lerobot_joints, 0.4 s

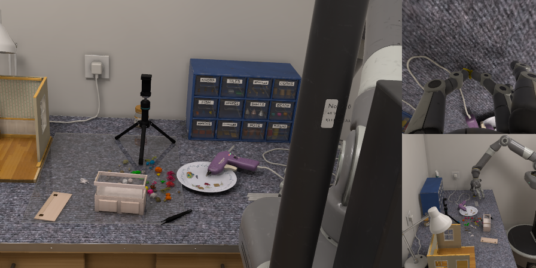R joints 21 55 13 90 -31 41 -143, 656 -129 48, 3 -3 -100, -72 69 -5, 5, tips 0 -13 176, 30 98 175, 0 15 178, -30 99 174. Torso joints 780. Camera -558 349 767, 90 -12 -43, -9 -99 8
{"j1.pos": 20.9, "j2.pos": 54.6, "j3.pos": 13.0, "j4.pos": 90.1, "j5.pos": -31.5, "j6.pos": 41.3, "j7.pos": -143.2, "grip.pos": 3, "thumb_x.pos": 0.0, "thumb_y.pos": -13.1, "thumb_z.pos": 175.9, "index_x.pos": 30.3, "index_y.pos": 97.9, "index_z.pos": 174.7, "middle_x.pos": 0.0, "middle_y.pos": 14.7, "middle_z.pos": 177.7, "ring_x.pos": -30.3, "ring_y.pos": 99.1, "ring_z.pos": 174.3, "t1.pos": 779.8}

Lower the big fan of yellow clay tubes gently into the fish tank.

{"j1.pos": 20.9, "j2.pos": 54.1, "j3.pos": 13.0, "j4.pos": 90.4, "j5.pos": -31.4, "j6.pos": 41.6, "j7.pos": -142.9, "grip.pos": 0, "thumb_x.pos": 0.0, "thumb_y.pos": -7.9, "thumb_z.pos": 173.6, "index_x.pos": 30.3, "index_y.pos": 95.6, "index_z.pos": 176.2, "middle_x.pos": 0.0, "middle_y.pos": 7.1, "middle_z.pos": 174.9, "ring_x.pos": -30.3, "ring_y.pos": 95.4, "ring_z.pos": 175.7, "t1.pos": 779.8}
